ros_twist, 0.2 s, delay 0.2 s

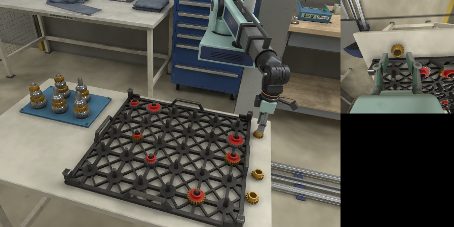R -185 562 55, 0 0 -100, 0 100 0, 46. Base. Camera -51 1482 736, 20 -77 -60, -96 -28 4

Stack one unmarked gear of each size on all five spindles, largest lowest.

twist: {linear: {x: 0.000, y: 0.001, z: -0.008}, angular: {x: 0.00, y: 0.00, z: 0.00}}
gripper: {position: 0.041}
cmd_vel: {linear: {x: 0.000, y: 0.000}, angular: {z: 0.00}}
